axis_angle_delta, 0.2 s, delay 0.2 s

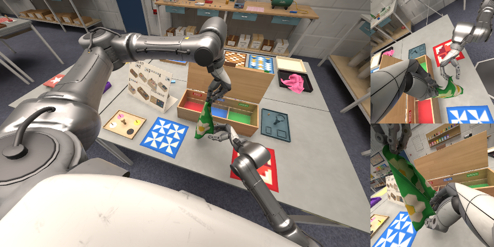R 484 11 189, 0 82 -58, 100 0 0, 28, tips 15 28 134, 25 71 135, 7 72 135, -12 73 131. L 530 58 368, -12 32 -94, -33 88 35, 0, tips 17 -42 135, 26 -55 136, 6 -55 136, -11 -51 132. Base. Head 20 54. Camera 123 25 744, 54 20 -82, 34 -94 0

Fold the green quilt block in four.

right gripper: 1.4; thumb: 0.1 0.6 0.0; index: 0.0 -0.8 0.0; middle: 0.0 -0.8 0.0; ring: 0.0 -0.7 0.0
left position: 0.0 0.0 0.0; rotation: 0.99 0.14 -0.09 0.1; thumb: 0.3 -2.2 -0.8; index: -0.3 1.3 -0.5; middle: 0.0 0.7 -0.4; ring: 0.0 0.0 0.0
base: 0.0 0.0 0.0
